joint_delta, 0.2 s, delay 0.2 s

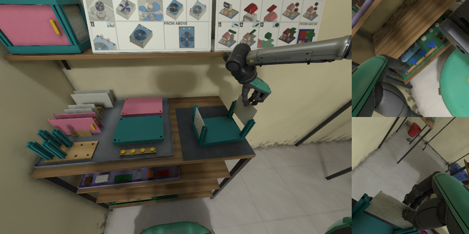R joints 133 44 -134 96 -98 100 -51, 519 -359 974, -4 -10 -99, 1 -100 9, 0, tips 14 39 124, 23 52 125, 5 54 125, -11 43 56, -22 42 51. L joints -49 8 -1 86 10 10 -9, 68 249 468, 4 6 -100, -99 10 -3, 96, tips 15 12 123, 21 -106 124, 4 -106 125, -13 -107 122, -28 -104 102. Torso joints 228. Base. Head -6 36. Camera 149 -9 1282, 71 -9 -70, -11 -99 2

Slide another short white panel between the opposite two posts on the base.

R488500497501494491509501t503514495i498492497m500494497r500500500l500500500 Lt500500500i500500500m500500500 B500500500
